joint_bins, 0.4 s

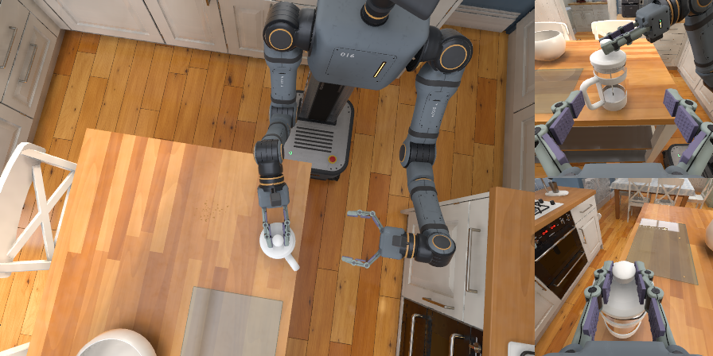R joints 22 -7 125 10 -78 -12, 621 -144 1153, 91 25 -34, 26 -96 0, 30. L joints 44 5 80 83 -99 -58, 585 30 1148, -1 -97 -25, -100 1 0, 106. Torso joints 725. Camera 625 -173 2062, -17 -3 -98, -16 99 0

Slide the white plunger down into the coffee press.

126 128 128 129 130 128 64 128 128 128 128 128 128 255 128
